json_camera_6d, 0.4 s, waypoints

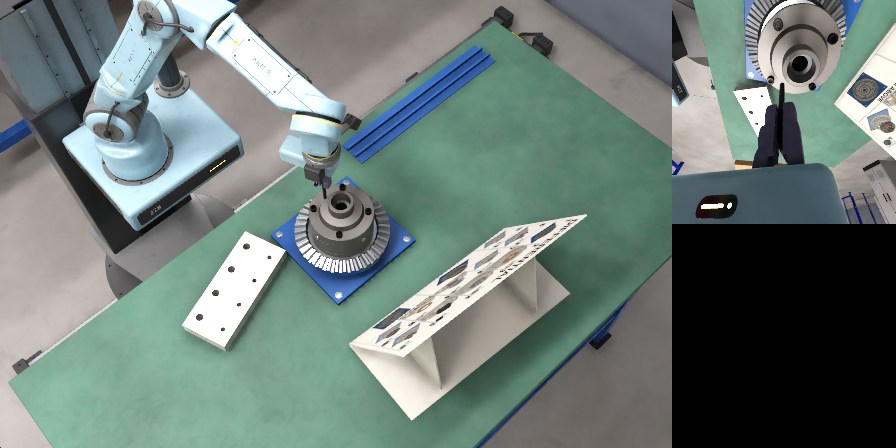R -22 -81 1453, 4 49 87, 91 34 -24, 5. Base. Camera 1453, -4 -49 -87
{"arm": {"position": [-0.022, -0.081, 1.453], "rotation": [0.413, -0.801, 0.435, 0.910, 0.340, -0.237], "gripper": 0.005}, "base": [0.000, 0.000, 0.000]}

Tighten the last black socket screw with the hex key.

{"arm": {"position": [-0.033, -0.081, 1.456], "rotation": [0.125, -0.866, 0.484, 0.991, 0.089, -0.098], "gripper": 0.000}, "base": [0.000, 0.000, 0.000]}
